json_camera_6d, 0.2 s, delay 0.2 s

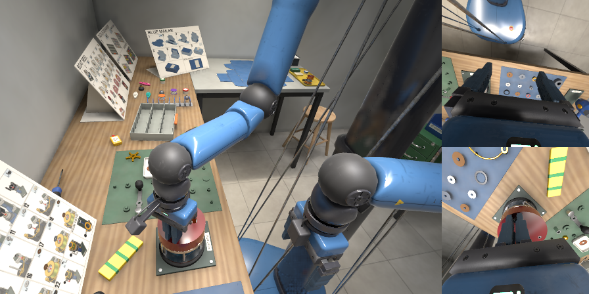R -111 205 562, -9 79 61, -89 -34 30, 9. L 159 221 480, -9 79 61, 21 61 -76, 94. Base. Camera 645, 9 -79 -61
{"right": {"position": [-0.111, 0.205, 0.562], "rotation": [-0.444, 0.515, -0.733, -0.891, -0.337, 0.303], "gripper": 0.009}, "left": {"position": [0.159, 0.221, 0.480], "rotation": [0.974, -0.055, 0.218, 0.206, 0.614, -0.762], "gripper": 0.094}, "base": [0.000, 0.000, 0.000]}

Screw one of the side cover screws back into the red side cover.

{"right": {"position": [-0.110, 0.205, 0.562], "rotation": [-0.444, 0.515, -0.733, -0.891, -0.338, 0.302], "gripper": 0.024}, "left": {"position": [0.159, 0.222, 0.480], "rotation": [0.974, -0.055, 0.218, 0.206, 0.614, -0.762], "gripper": 0.094}, "base": [0.000, 0.000, 0.000]}
